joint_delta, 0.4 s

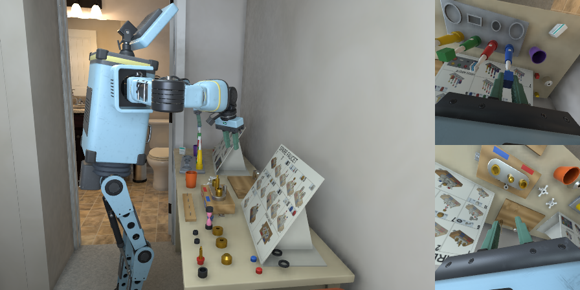R joints 98 93 -91 126 -94 74 -166, 345 -424 1046, 24 9 -97, -34 94 0, 33. L joints 97 45 -92 105 82 -80 38, 476 198 1030, 16 -7 -98, 39 92 0, 17. Torso joints 514. Base. Camera -262 -1452 1317, 45 86 -22, 89 -46 4

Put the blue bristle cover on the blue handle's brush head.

L490499496498489509501483 B500500500
